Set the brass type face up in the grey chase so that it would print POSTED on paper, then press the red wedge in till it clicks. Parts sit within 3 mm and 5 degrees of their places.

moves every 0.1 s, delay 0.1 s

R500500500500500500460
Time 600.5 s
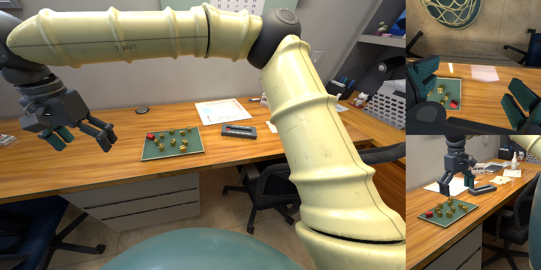C542 R426569315500600500400500503112e542514344

R502501502500502500460
R504503505500505500460
R511508515500514500460
R520515528500526500461
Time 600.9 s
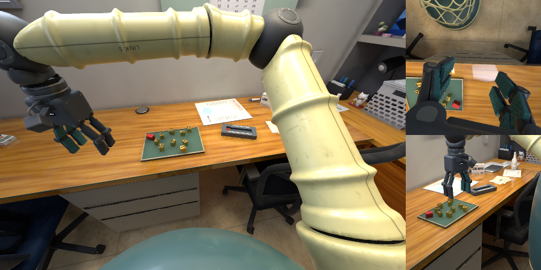C542 R428570316500600500400500509066e544514344

R528521540500537501500
R534524548500544501500
R536526551500547500500
R536527551500548500500
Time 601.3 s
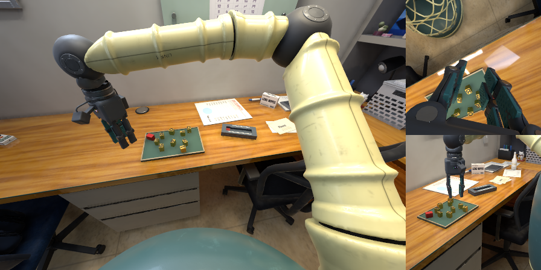C542 R441580335500600500422500563035e558513345

R537527552500548500500
R537527552500548500500
R536528550500547500500
R534530547501544499500
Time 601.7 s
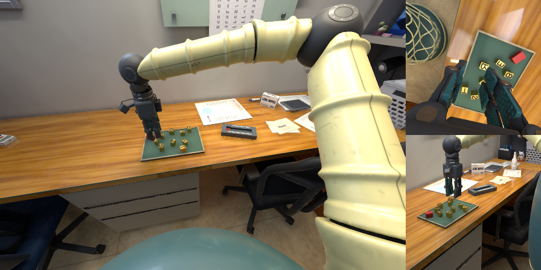C542 R457593357499600499485501599035e573513344

R526532536501534499500
R514534521501520500500
R505528508501508500500
R501516502501502500500
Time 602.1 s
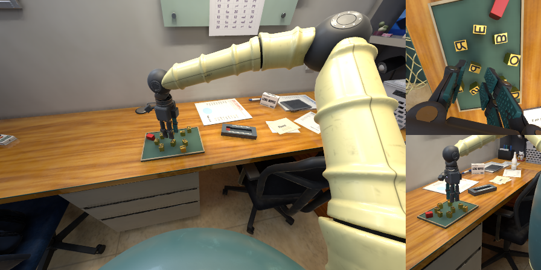C542 R467607370500600499528501596035e579516344

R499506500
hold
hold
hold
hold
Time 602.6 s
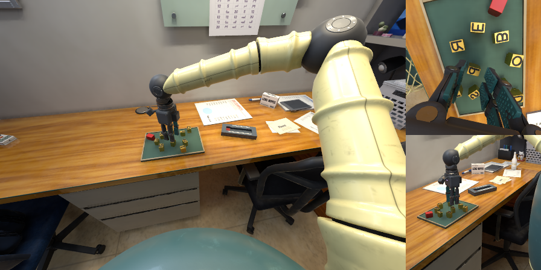C542 R467610371500600500529500596035e579517345

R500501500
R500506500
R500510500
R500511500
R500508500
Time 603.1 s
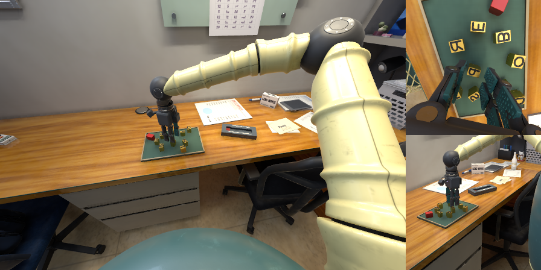C542 R467612371500600500528500596035e578518346

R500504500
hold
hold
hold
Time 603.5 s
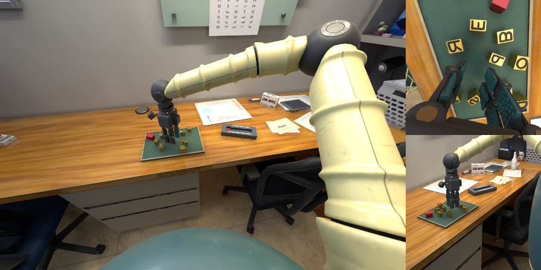C542 R467615371500600500528500596035e578519346

R498500504499501500500
R496500509499502500500
R494501516500503499500
R493501521500504499500
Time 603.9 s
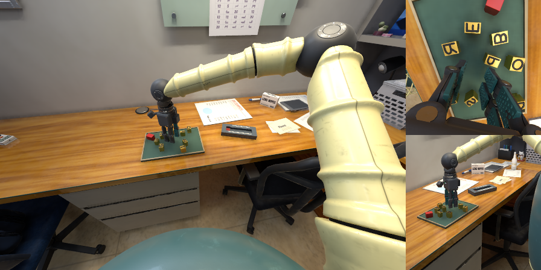C542 R466615374500600499530501595035e577520347

R494500517
R497500509
R499499503
hold
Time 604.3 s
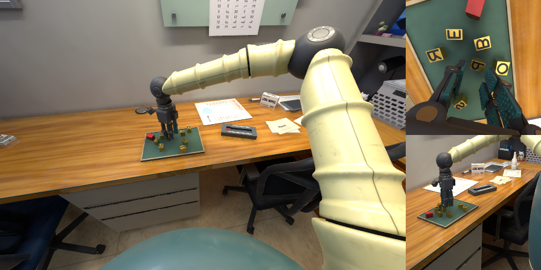C542 R464615380501600499533501594035e574522348

hold
hold
R500502500501501501500
R500506500
R500510500500500500500
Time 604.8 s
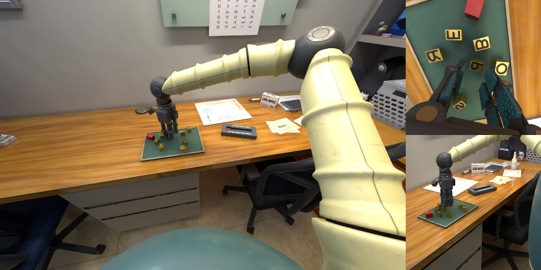C542 R464615380500600500533500594035e574522348

R499512500
R499510500
R500506500
hold
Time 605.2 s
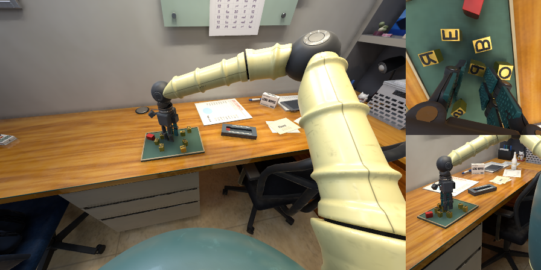C542 R463620380500600500534500594035e573524349

hold
R500500500500500500465
hold
hold
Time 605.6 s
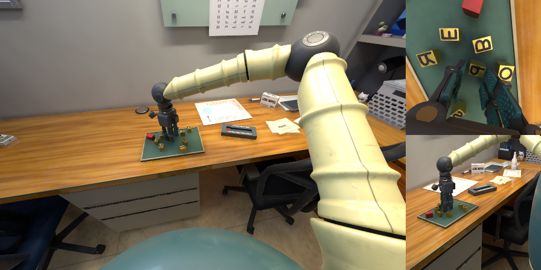C542 R463620380500600500534500594030e573524349

hold
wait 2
R500495500
R500488500
R500473500
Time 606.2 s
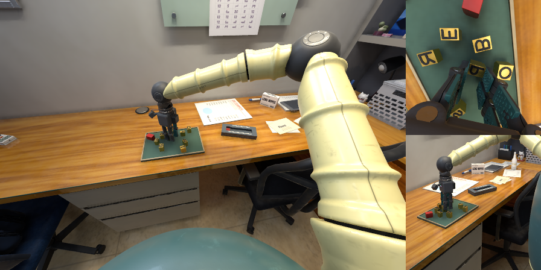C542 R464619380500600500534500594025e573524349

R501463500500501500500
R509468501500508500500
R520479502500517500500
R535490505500529500500
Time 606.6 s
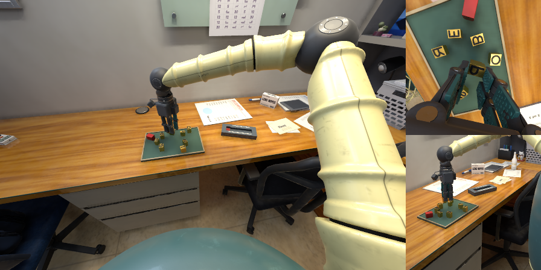C542 R466606380500600500542500591025e576518346

R546496507500539500500
R552499507500544500500
R553499507499545500500
R553499507499545500500
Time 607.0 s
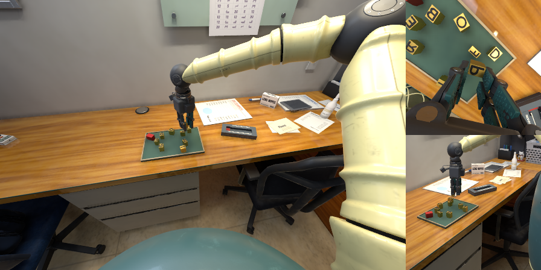C542 R487605383500600500586500551025e589510338

R552499508500545500500
R552499508500545499500
R552499507500545499500
R553499507500545499500
